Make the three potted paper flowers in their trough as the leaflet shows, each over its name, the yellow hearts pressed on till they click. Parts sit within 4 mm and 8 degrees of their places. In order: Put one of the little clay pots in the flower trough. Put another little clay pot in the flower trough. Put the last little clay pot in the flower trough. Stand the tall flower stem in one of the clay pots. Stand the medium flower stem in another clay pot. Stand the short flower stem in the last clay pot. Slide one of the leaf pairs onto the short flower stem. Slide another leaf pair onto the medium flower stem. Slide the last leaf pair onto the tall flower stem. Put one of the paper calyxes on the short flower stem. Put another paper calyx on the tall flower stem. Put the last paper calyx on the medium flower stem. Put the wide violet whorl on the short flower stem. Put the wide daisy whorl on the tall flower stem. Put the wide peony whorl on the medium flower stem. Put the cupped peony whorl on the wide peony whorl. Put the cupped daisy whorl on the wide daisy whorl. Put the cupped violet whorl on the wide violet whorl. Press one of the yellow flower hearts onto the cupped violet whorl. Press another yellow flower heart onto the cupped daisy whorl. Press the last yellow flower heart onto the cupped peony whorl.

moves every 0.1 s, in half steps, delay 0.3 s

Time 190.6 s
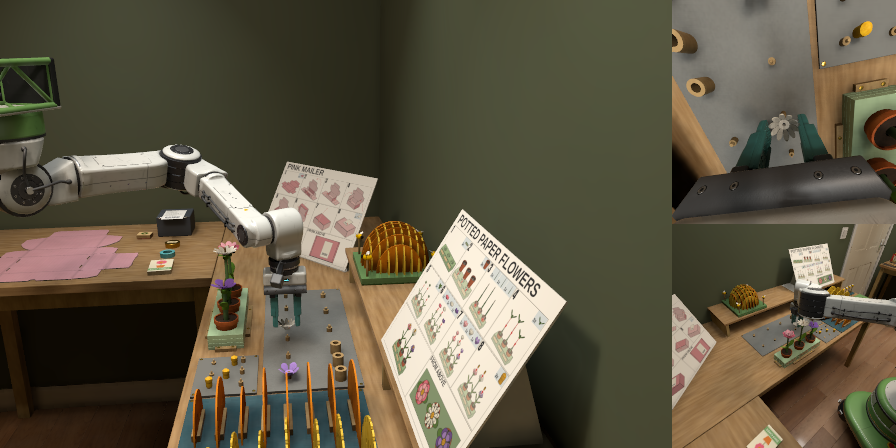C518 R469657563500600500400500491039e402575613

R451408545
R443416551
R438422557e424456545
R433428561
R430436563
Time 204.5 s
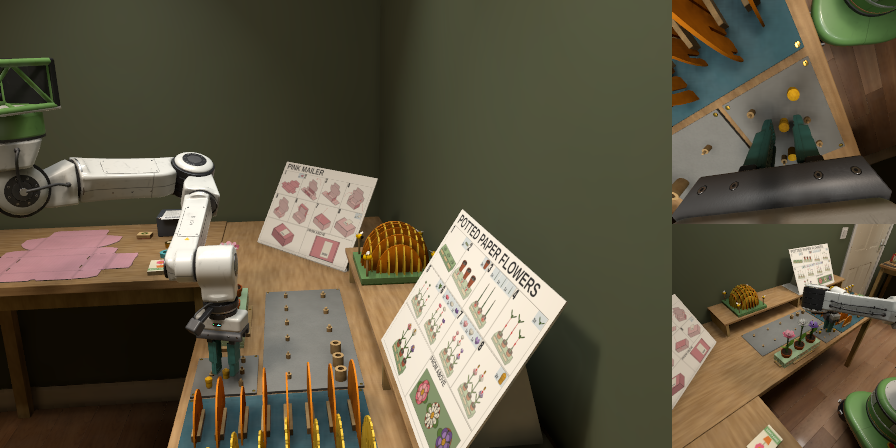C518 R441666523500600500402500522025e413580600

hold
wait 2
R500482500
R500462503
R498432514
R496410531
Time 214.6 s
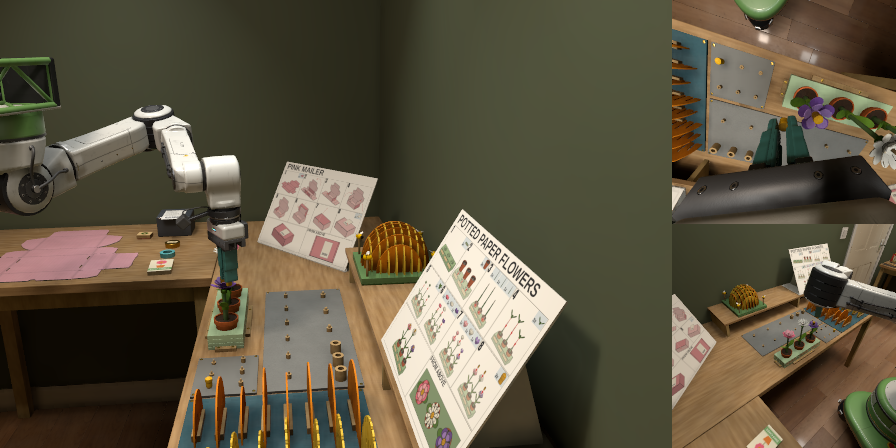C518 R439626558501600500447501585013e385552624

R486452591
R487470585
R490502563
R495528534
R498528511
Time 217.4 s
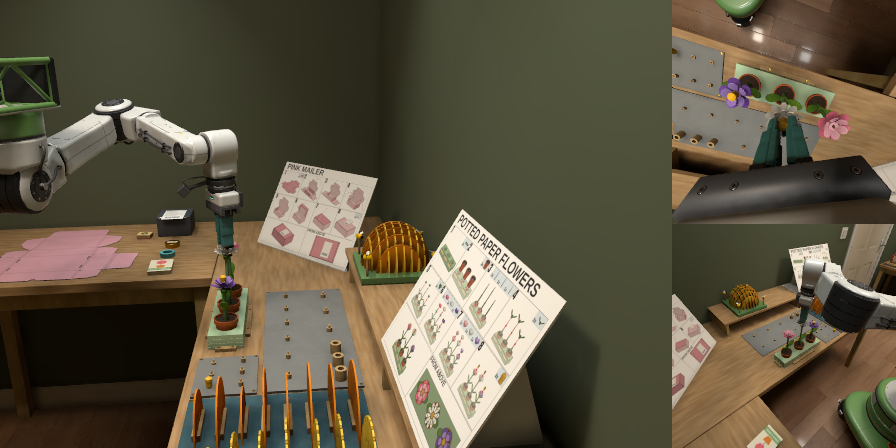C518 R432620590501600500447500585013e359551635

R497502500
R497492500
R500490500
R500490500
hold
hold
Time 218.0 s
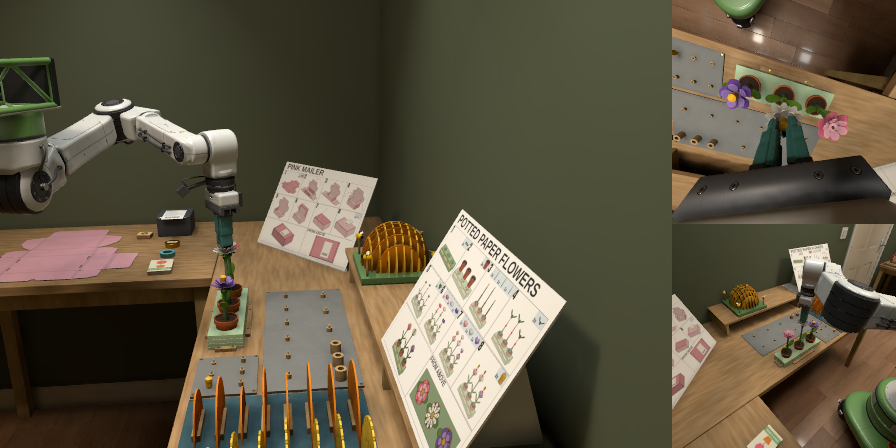C518 R432619589500600500447500584013e359550635

hold
R500504500
R500508500
hold
R500502500500500500511
hold
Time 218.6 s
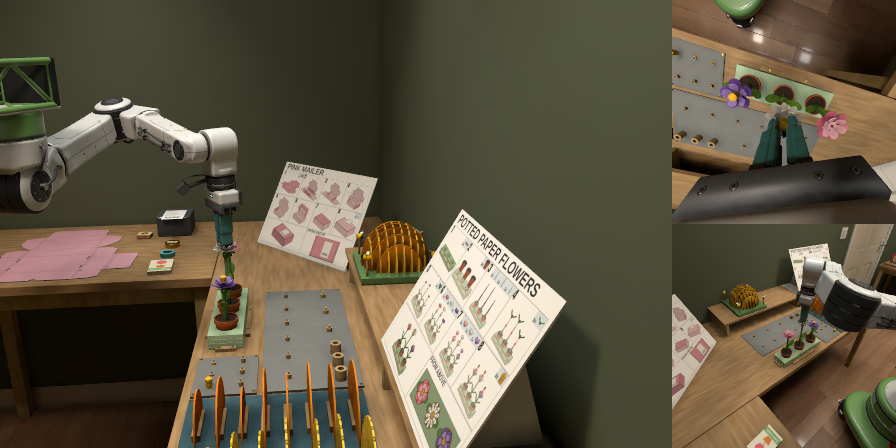C518 R432619590500600500446500584013e359550635

R500500500
hold
hold
hold
hold
hold
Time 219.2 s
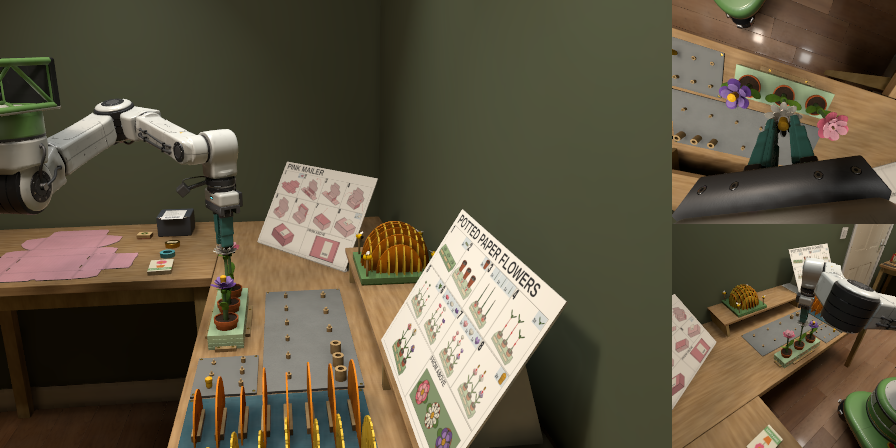C518 R432620590500600500446500584024e359550635

R500482500
R499464496500500500503
R500448477500494500500
R500446454500488500500
R499472423500486500500
R499508400500484500500
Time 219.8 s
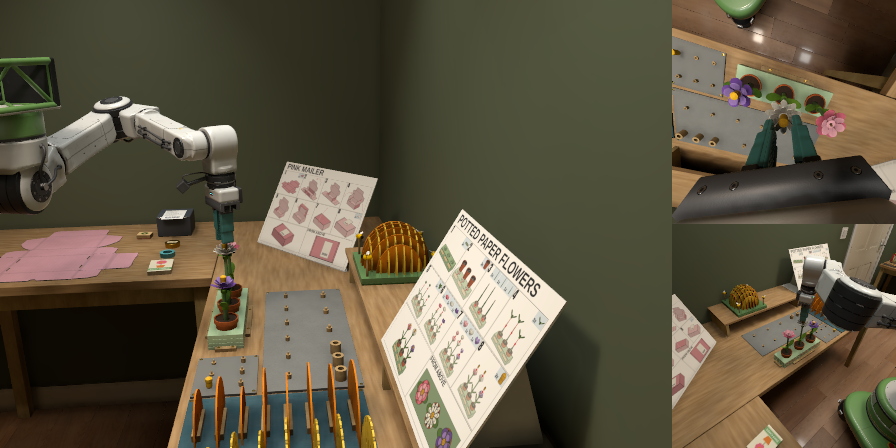C518 R432616589500600500446500584024e359548635

R499536393500482500500
R500546394500482500500
R500554397498484501500
R498558398498484501500
R499562403500482500500
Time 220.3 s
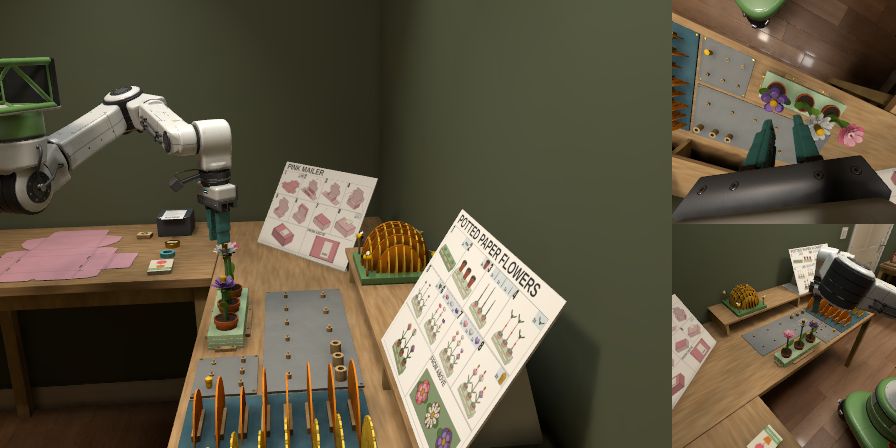C518 R432613569501600500436500577027e371543629

R500564404500482500500
R500566404499482498500
R500568407499482498500
R499572410499482498500
R500576414500482500500
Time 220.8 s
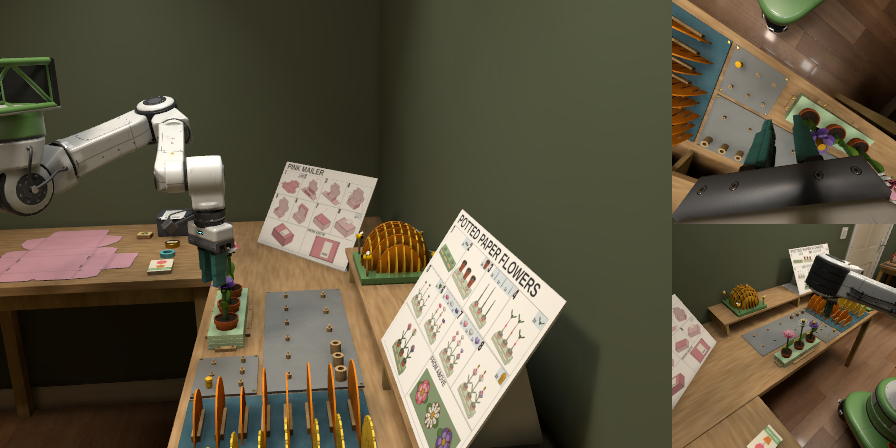C518 R433628544500600500425500566027e393549617

R499580420500482500500
R498584428499484498500
R498576451499488498500
R499562473499490498500
R500536490
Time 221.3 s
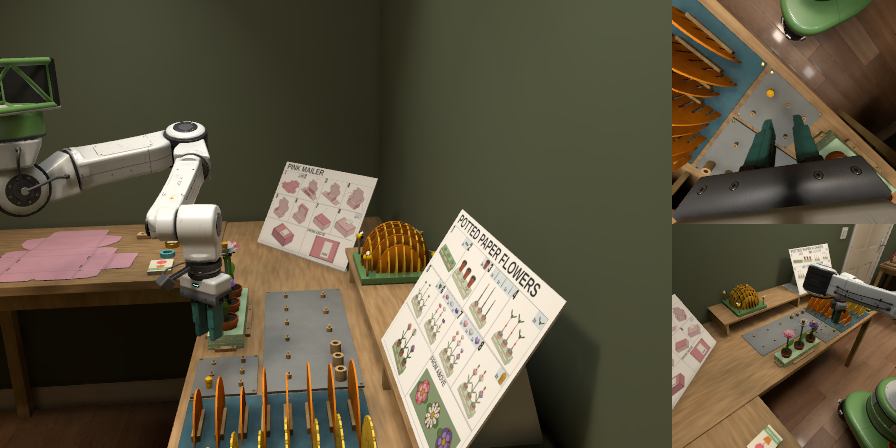C518 R434648521500600500415499553027e412563600

hold
R500500500500500500500
hold
hold
R501516502
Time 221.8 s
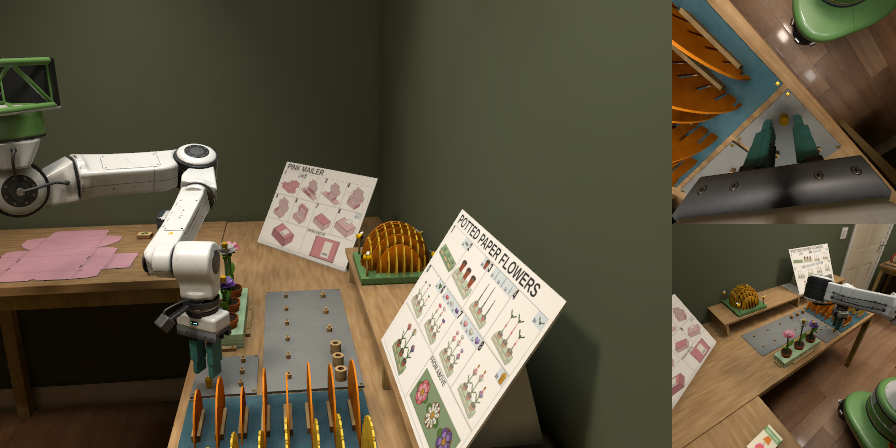C518 R433661513500600500411501546027e417574593

R501530502500500500480
R500524500
R499510498
hold
hold
hold
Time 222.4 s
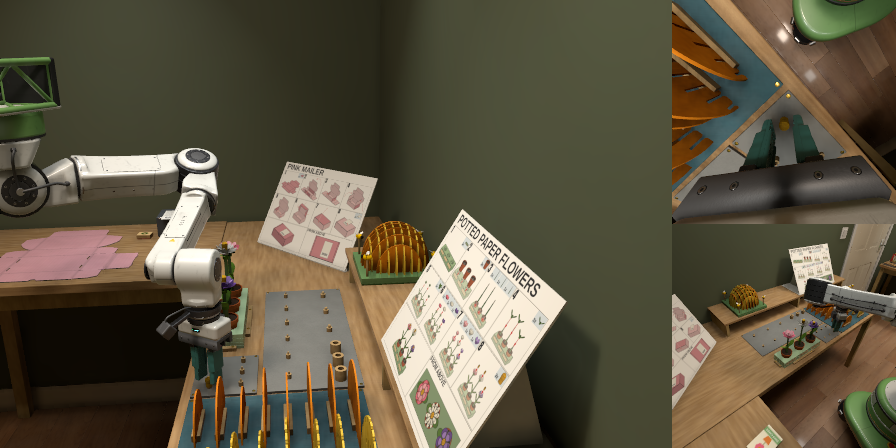C518 R434665514500600500411500546027e417577593

hold
hold
hold
R500482500
R500460503
R499432516
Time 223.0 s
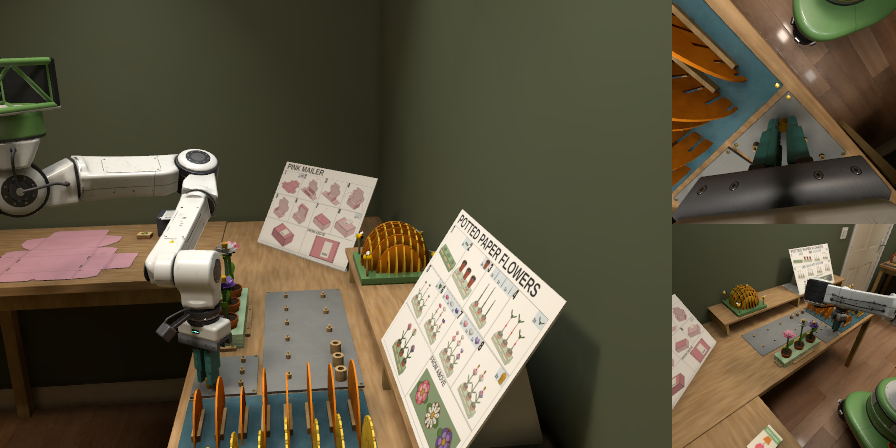C518 R434665513500600500411500546013e417577593

R500414533
R500410556
R500414573
R499422584
R499428588
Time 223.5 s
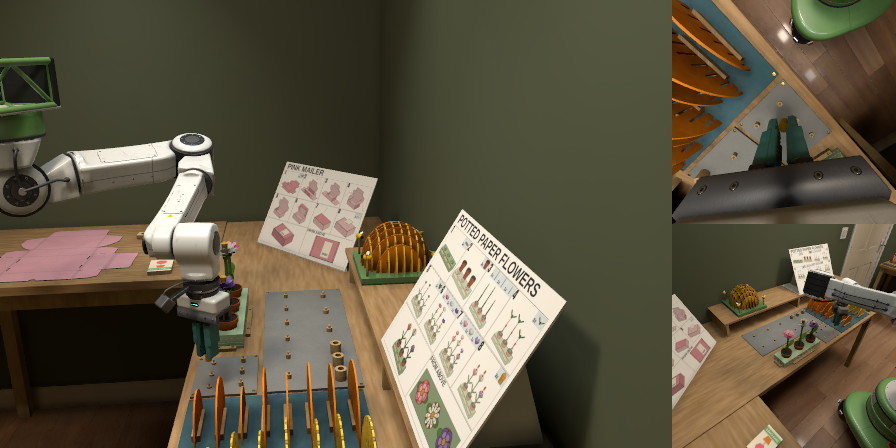C518 R434650518501600500411501546013e414568597

R500434593
R500436596
R500440598
R500444598
R500446603
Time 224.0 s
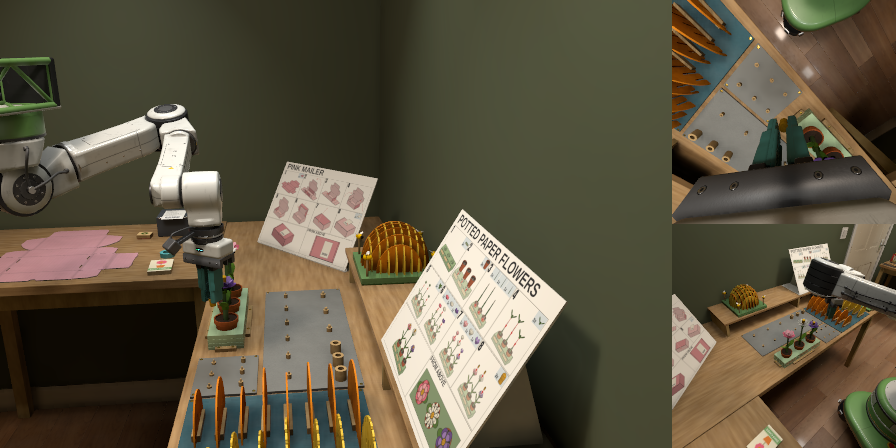C518 R433631541501600500411501546013e398552614

R500448603
R500452603
R500456606
R500460608
R501464610
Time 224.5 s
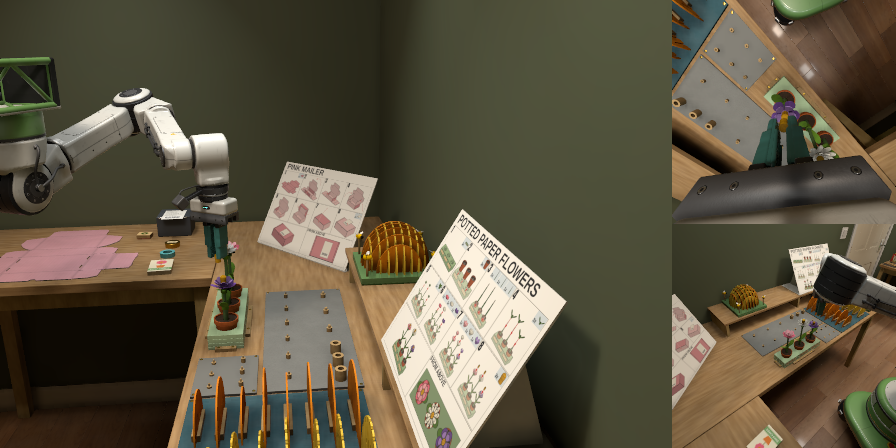C518 R432617567501600500412501547013e375544627

R501474610500500500500
R499486611
R500512606
R500538593
R500558560
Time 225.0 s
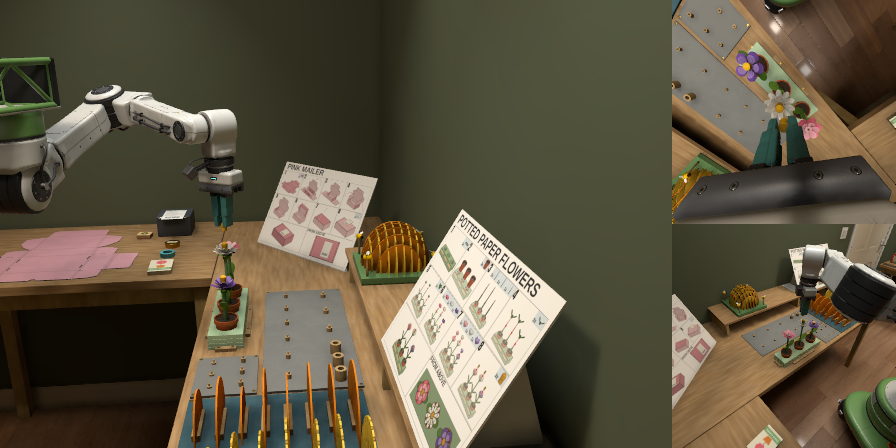C518 R431608595500600499412501547013e356542634

R499558528
R500540507
R500518500
hold
hold
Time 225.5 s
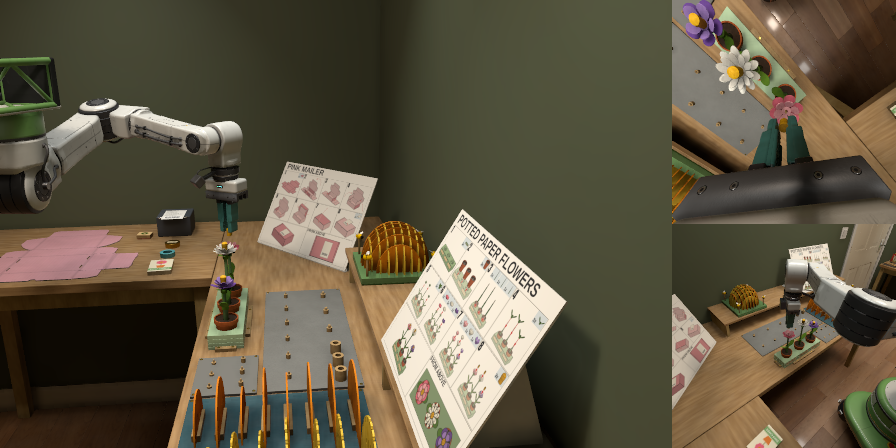C518 R430619612500600500412500547013e348550638

R500500500
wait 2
R496506498
R492512496
R493516498
R496516498
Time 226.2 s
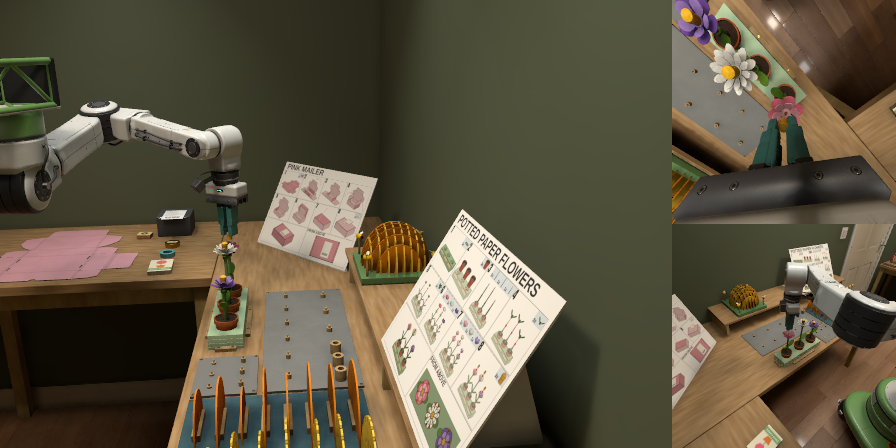C518 R430620612501600500412501547013e349552638

R499516498
R500514500
R500508500
hold
hold
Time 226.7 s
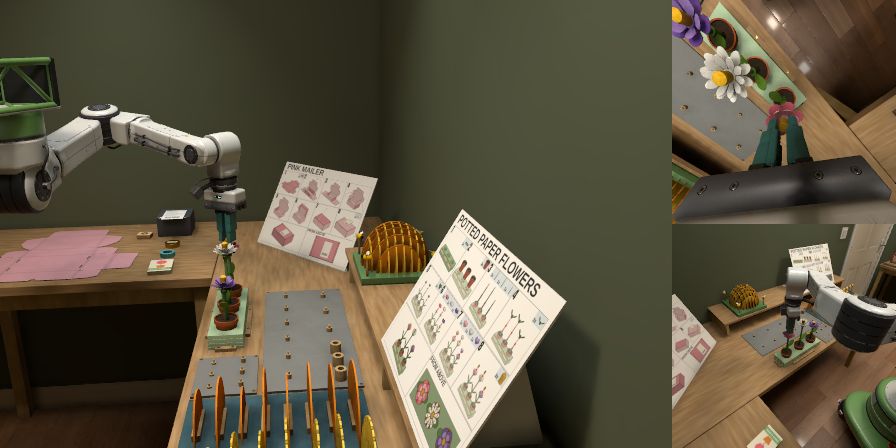C518 R429625612501600500411501547013e348554638

R500508500
R500514500
R500514500
hold
R499514498
hold
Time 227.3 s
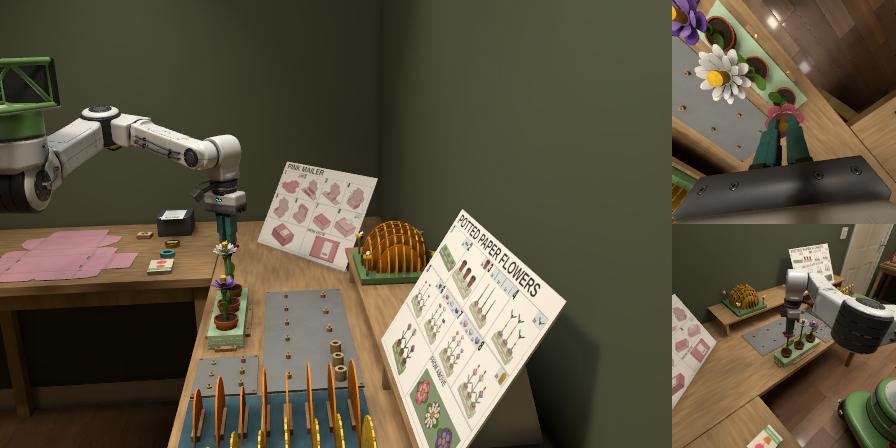C518 R429626612501600500412501547013e348555639

hold
hold
R497510500
R497504500
R497494500
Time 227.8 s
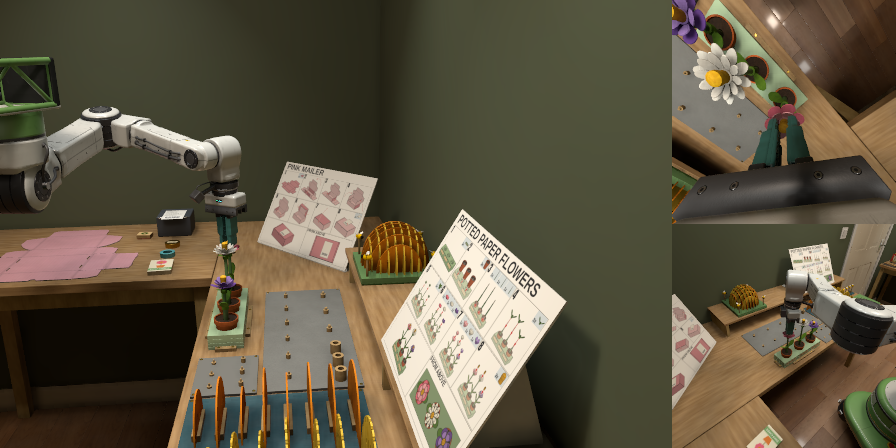C518 R430627612501600500412501547013e348555639

R499488498
R500488500
R500492500
hold
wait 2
R500504500
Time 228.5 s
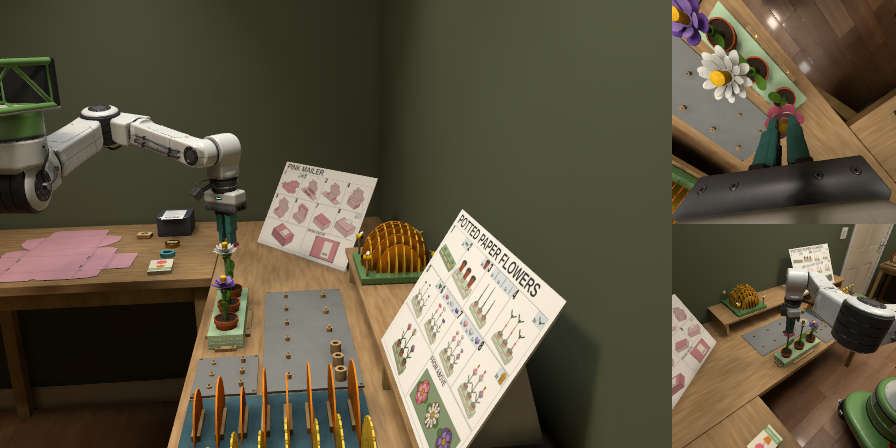C518 R429625612501600500412501547013e348554639

R500510500
R500510500
R500504500500500500510
hold
hold
hold
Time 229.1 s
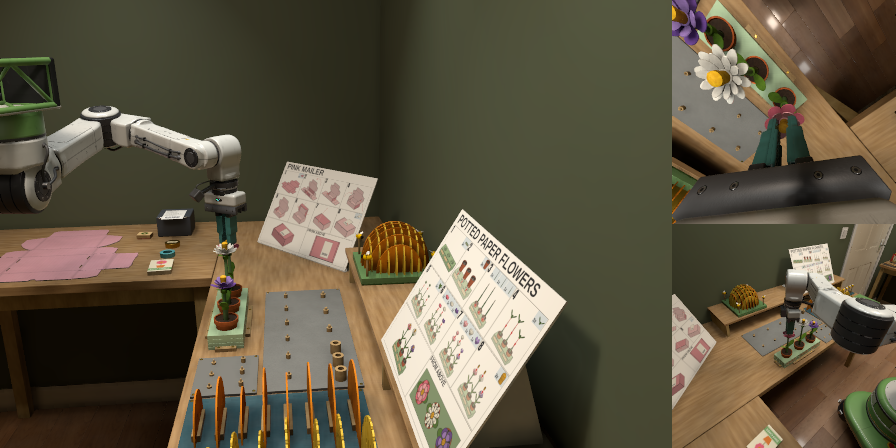C518 R429626612501600500411501547013e348555639

hold
hold
hold
hold
R499480498
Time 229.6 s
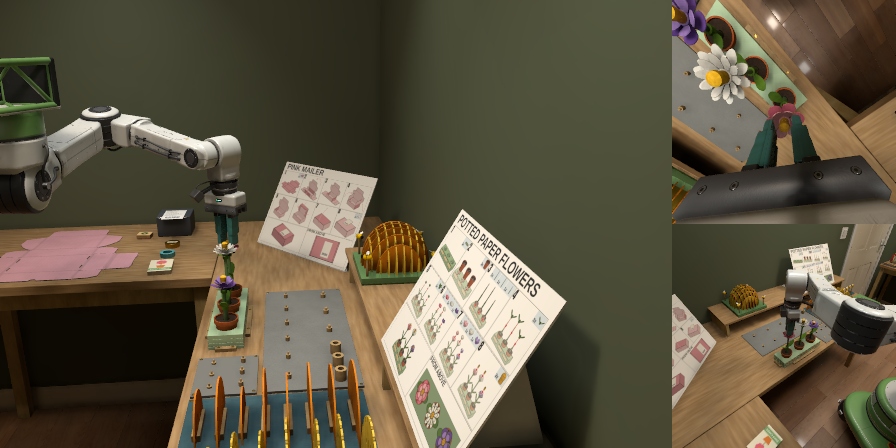C518 R429626612501600500411501547023e348555639

R498458497500500500540
R491444494500500500540
R482442489500500500540
R471432482500500500540
R467422477500500500540
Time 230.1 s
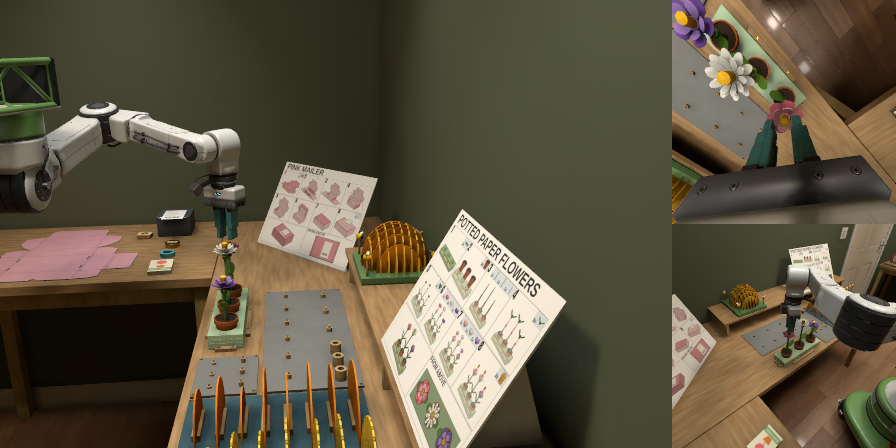C518 R429619611501600500411501547023e347551638

R470430480500500500540
R476448485498500501540e482484496
R487472493500500503540e493500500
R496490495498500501534e500502500
R500498497500500500500e502498499
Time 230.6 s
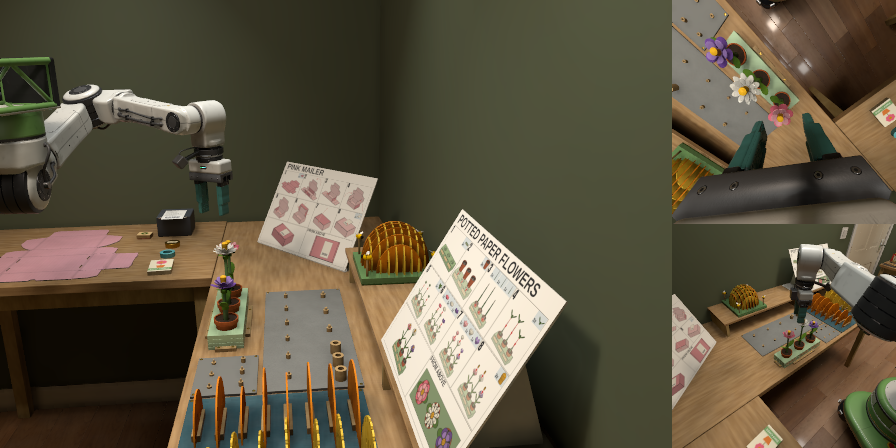C518 R422604607501600500412501547055e341542636

R500500500
hold
hold
hold
hold
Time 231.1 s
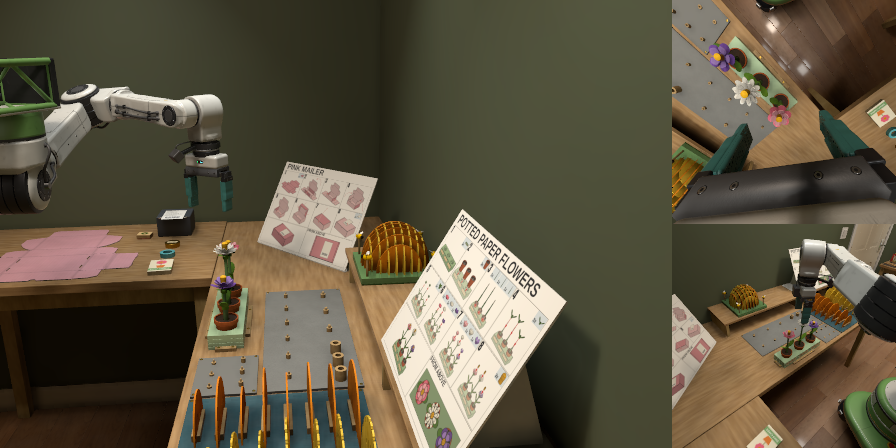C518 R421601606500600500411500546094e340542636

hold
hold
hold
hold
hold
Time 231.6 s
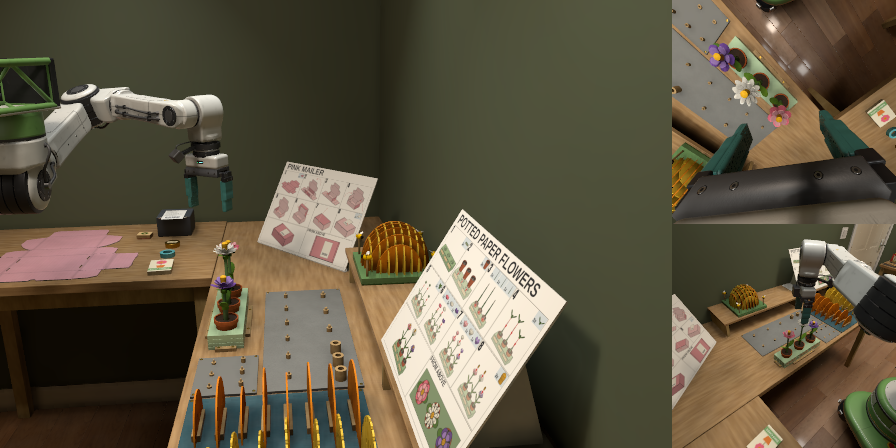C518 R421601606500600500411500547094e340542636

hold
hold
hold
hold
hold
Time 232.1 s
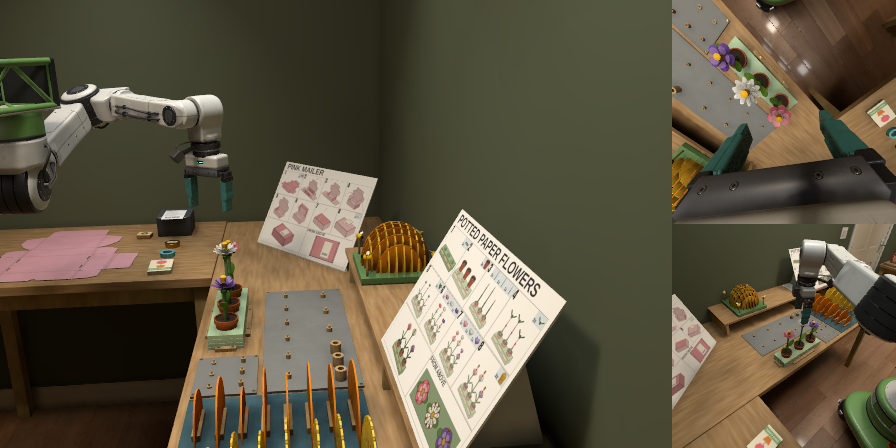C518 R421601606500600500411501547094e340542636

done
